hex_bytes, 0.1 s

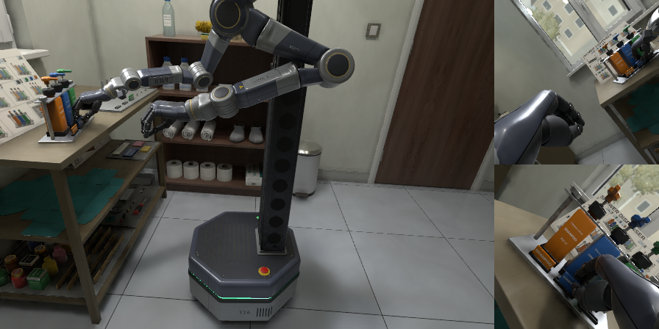R -612 400 1134, -39 92 -5, -84 -38 -38, 0, tips 19 57 118, 22 71 127, 4 68 126, -10 38 59, -22 37 54. L -260 318 815, -58 82 0, 82 58 1, 0, tips 14 -48 123, 21 -55 125, 4 -51 125, -13 -51 122, -28 -53 109. Base. Camera 1199, 2 45 89, 100 -5 0

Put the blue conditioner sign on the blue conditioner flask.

8167F8807800800800FFF800800800800800800800800800800800800800800800800800800800800800FF9800800800800800800800800800800800800800800800800800800
